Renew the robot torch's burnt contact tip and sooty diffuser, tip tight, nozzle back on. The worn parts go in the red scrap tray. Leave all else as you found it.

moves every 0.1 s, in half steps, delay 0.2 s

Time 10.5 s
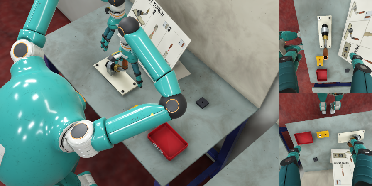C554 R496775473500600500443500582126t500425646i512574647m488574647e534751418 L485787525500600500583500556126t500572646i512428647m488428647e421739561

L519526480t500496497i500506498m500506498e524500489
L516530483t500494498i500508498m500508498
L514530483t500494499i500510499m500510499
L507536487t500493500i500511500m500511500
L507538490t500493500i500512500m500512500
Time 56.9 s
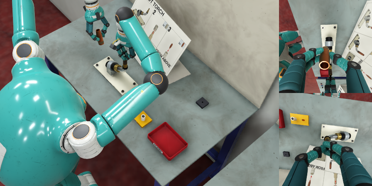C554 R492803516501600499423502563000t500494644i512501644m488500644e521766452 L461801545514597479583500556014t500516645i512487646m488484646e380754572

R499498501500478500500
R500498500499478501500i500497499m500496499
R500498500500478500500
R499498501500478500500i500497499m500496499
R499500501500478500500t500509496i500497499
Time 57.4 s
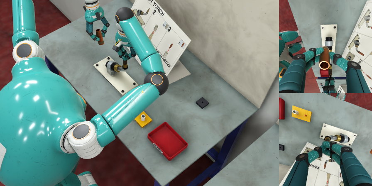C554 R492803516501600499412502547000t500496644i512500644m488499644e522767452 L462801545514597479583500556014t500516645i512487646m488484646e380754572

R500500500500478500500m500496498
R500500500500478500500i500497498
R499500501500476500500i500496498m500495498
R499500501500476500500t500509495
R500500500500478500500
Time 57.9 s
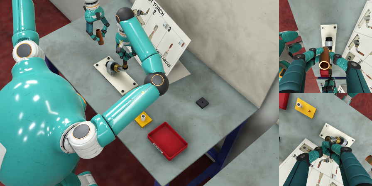C554 R493803516502600499404502528000t500497644i512499643m488499644e522767452 L461801545514597479583500556014t500516645i512487646m488484646e380754572

R500500500500478500500i500497499
R499498501500478500500
R499498501500478500500t500508496
R500500500500478500500
R500500500500478500500
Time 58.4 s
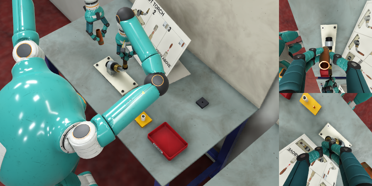C554 R493803517502600500400502507000t500497643i512498643m488498644e522768452 L461801546514597479583500556014t500516645i512487646m488484646e380754572

R500500500500478500500t500508496
R500500500500478500500
R500500500500478500500
R500500500500478500500i500497499
R500500500500478500500
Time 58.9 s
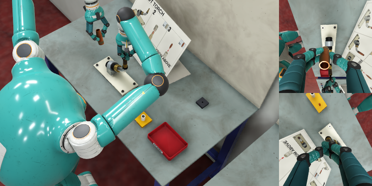C554 R493803517502600500401502487000t500498643i512498643m488498644e522768452 L461801546514597479583500556014t500516645i512487646m488484646e380754572

R500500500500484500500
R501500499499492499500
hold
hold
R501500499500496500500
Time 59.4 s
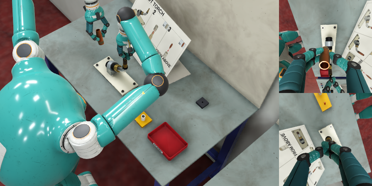C554 R493803517502600500404502473000t500498643i512497643m488498644e521768453 L461801546514597479583500556014t500516645i512487646m488484646e380754572

R500500500500474500500
R501500501500446500500
R501500501500430500500m500496498
R501500501500426500500
R501500501500426500500
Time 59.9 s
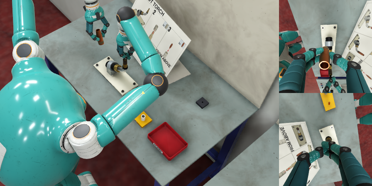C554 R493803518502600501414502449000t500499643i512497643m488498644e521769453 L461801546514597479583500556014t500516645i512487646m488484646e380754572

R501500501499428499500
R503500500499428499500
R503500500499426499500i500497499m500497499
R504500498500430500500t500507497
R506500497500454500500
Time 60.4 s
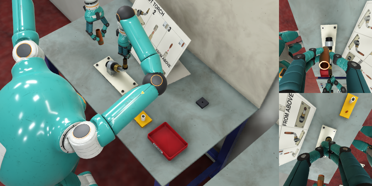C554 R493803519501600502465502406000t500499643i512497643m488496643e520770454 L461801546514597479583500556014t500516645i512487646m488484646e380754572

hold
R508502497499496499500t500507496i500497498
hold
Rm500498499
R501500499500500500500i500497499
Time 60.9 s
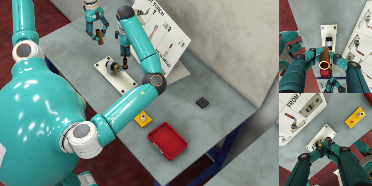C554 R493802519501600502492502400000t500500643i512497643m488494642e520770454 L461801546514597479583500556014t500516645i512487646m488484646e380754572

hold
Re501492496
R503498500
hold
R501500499e503490494
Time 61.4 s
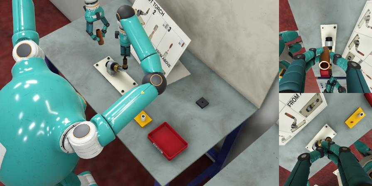C554 R493802519501600502492502400000t500500642i512496643m488494643e520769454 L462801545514597479583500556014t500516645i512487646m488484646e380753572

R501498499t500505498i500499499m500499500
Rt500501500i500501501m500502502e501486496
R500498500t500500501i500502501m500503502
R500496500t500494503i500507503m500509504
Rt500495502m500509503e500488497
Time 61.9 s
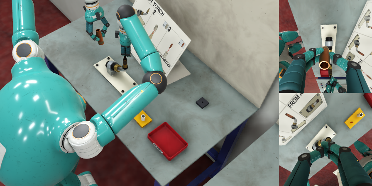C554 R493801519501600502492502400000t500500643i512497644m488495644e520767453 L461801545514597479583500556014t500516645i512487646m488484646e380753572

R500498500
R500500500e499506501
Rt500497501i500503501m500506502
Rt500498501m500505502
Ri500502501m500504502
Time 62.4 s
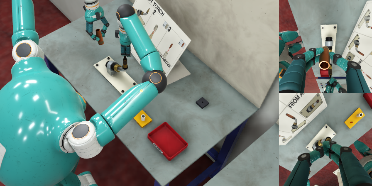C554 R493801519501600502492502400000t500499643i512500645m488498644e520766453 L462801545515597479583500556014t500516645i512487646m488484646e379752572

Rt500499501i500501501m500504502
Rt500498501
Rt500497501i500502501m500505502
Rt500496502i500503501
hold
Rt500497501i500502500
hold
Rt500498501m500504502
Rt500500501i500500501m500503501
Rt500501500i500499500m500502501
Rt500498501i500501501m500504502 Lt500469482i500523489m500527488
Rt500494502i500504501m500506503
R500498500t500495502
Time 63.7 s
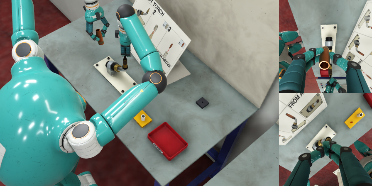C554 R493801519501600502492502400000t500501643i512500645m488498644e520766453 L461801545514597479583500556014t500516645i512487646m488484646e379753572

R500492500i500503501m500505502e500488497
R500486500t500498501i500501501m500504502
R500482500t500499500e498476496
R500480500500512500500t500498501e497462492 Le500500500
R501490499500550500500t500495501i500503501m500506502e497460489
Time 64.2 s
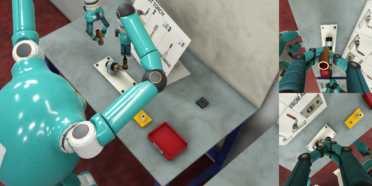C554 R493799519501600502492502400000t500500643i512501645m488498644e520763453 L462801545514597479583500556013t500516644i512487646m488484647e380754572

R499490499501584501500t500491502i500507501m500509502
R498510496500600503500t500487502i500511501m500514502e501490493
R499498499501602501500t500490502i500508501m500511503
R497498497501602501500t500488502i500509501m500513503
R497502497500602503500m500507501e500488494
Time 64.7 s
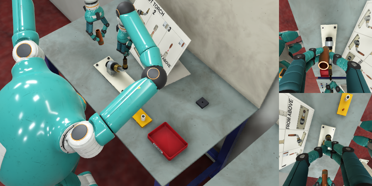C554 R492797519501600502429502430000t500491645i512509646m488507645e519756451 L462801546514597479583500556013t500516644i512487646m488484647e380753572

R499500499500604503500t500494500i500506500m500506500 Le500502500
R499500499501604501500t500495500i500506500m500506500e497482494
R498504496500604503500
R497492497501602501500t500496500i500505500m500505500
R498500496500602503500e497484494
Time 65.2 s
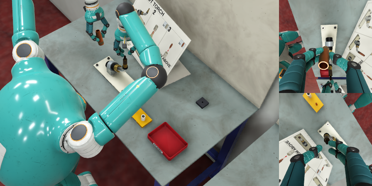C554 R491797519501600502402500517017t500482645i512517646m488517646e519752449 L461801546514597479583500556013t500516644i512487646m488484647e380753572

R499500499500602503500t500496500i500504500m500504500
R499500499499602501500
R497498497500602500500e494478495 Lt500470483i500523488m500528486
R497500497501602501500 Le500500500
R497500497501602501500e494478492
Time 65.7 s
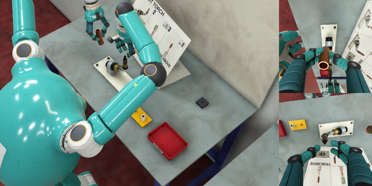C554 R491797518501600501456499590027t500478645i512522647m488521646e518748448 L461801546514597479583500556013t500516644i512487646m488484647e380753572

R498506496500604503500
R497492497501602501500e490470490
R500504497500602503500
R500498497501602501500
R500496497501604501500e488476492
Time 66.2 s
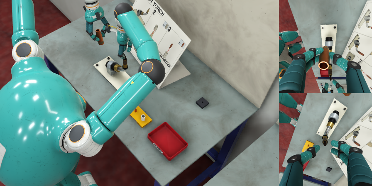C554 R491797518500600501547499588027t500477645i512522647m488522646e516743446 L461801545514597479583500556013t500516644i512487646m488484647e380753572

R497500497500604503500
R497500497500602503500
R497498497501602501500e484472493
R498500496500602500500
R499498499501602501500
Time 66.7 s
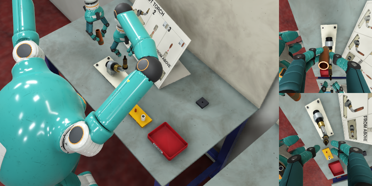C554 R491797517500600502599500513027t500477645i512522647m488522646e513737444 L461801545514597479583500556013t500516644i512487646m488484647e380754572

R499500499500602503500e483476495
R500500497500590503500
R499500499500552500500
R500500500500518500500
R500500500
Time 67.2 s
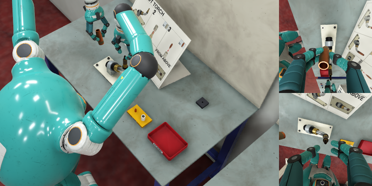C554 R491797516500600502579501439027t500477645i512522647m488522646e509731443 L461801545514597479583500556013t500516644i512487646m488484647e380754572

hold
R500502500i500499500m500499500
R500508500t500504499i500496499m500497499
R500512500t500500501i500499500m500499500
R500516500t500503499i500497499m500498499
R499518499497500500500t500499501i500501501m500501501
